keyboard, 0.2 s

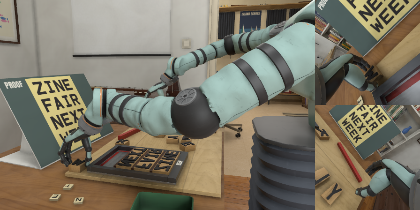R -13 191 1058, 1 100 0, -99 1 14, 50, tips 13 8 104, 17 71 105, 3 71 105. L -228 280 650, 0 100 -1, 97 0 -24, 44, tips 13 -11 104, 18 -67 105, 3 -67 105. Base. Camera 313, 0 17 99, 100 0 0

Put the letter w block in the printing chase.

L> x9 thumb 0 -5 0 index -1 5 0 middle 0 6 0
